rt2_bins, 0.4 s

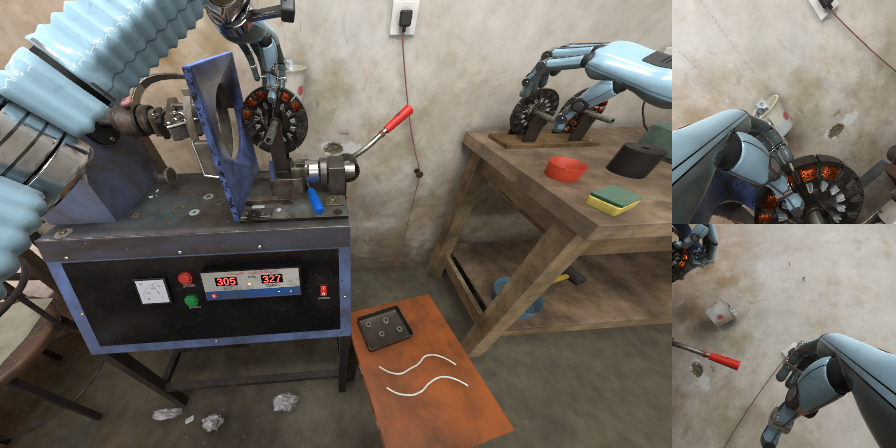R 621 -429 1112, 59 0 -80, 72 45 53, 70, tips 16 46 128, 25 132 128, 7 133 127, -11 133 122, -27 136 106. L 764 84 1118, 9 -1 -100, -99 10 -9, 48, tips 16 -57 128, 25 -121 127, 6 -122 127, -11 -121 122, -28 -124 106. Camera 178 -6 1227, 76 -6 -65, -7 -100 0

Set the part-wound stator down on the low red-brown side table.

0 128 128 128 128 128 128 89 128 128 128 128 128 128 128 128 128 128 128 128 128 128 128 127 130 112 128 128 128 165 128 125 128 128 133 128 128 133 128 128 129 128 128 128 128
